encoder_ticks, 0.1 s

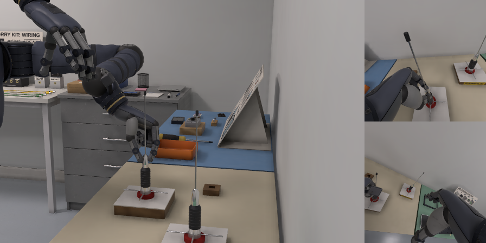R joints 112 28 -77 104 -101 99 -106, 508 -60 349, 0 0 -100, 100 0 0, 96, tips 15 -12 123, 21 106 124, 4 106 125, -13 107 122, -28 104 102. L joints 90 44 -96 119 43 -83 129, 562 140 128, 27 -33 -90, -76 -65 0, 2, tips 15 -34 124, 16 -58 125, 7 -44 68, -10 -41 61, -21 -40 55. Torso joints 679. Camera 1081 -710 450, -43 87 -23, 89 45 1
3325,2371,1170,3235,896,3169,839,96,15,-12,123,21,106,124,4,106,125,-13,107,122,-28,104,102,3073,2548,956,3400,2542,1101,3514,2,15,-34,124,16,-58,125,7,-44,68,-10,-41,61,-21,-40,55,679

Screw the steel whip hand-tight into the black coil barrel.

3324,2372,1168,3234,896,3168,837,96,15,-12,123,21,106,124,4,106,125,-13,107,122,-28,104,102,3095,2650,927,3373,2625,1399,3188,0,16,-51,118,18,-43,119,7,-44,66,-10,-41,58,-21,-40,53,679
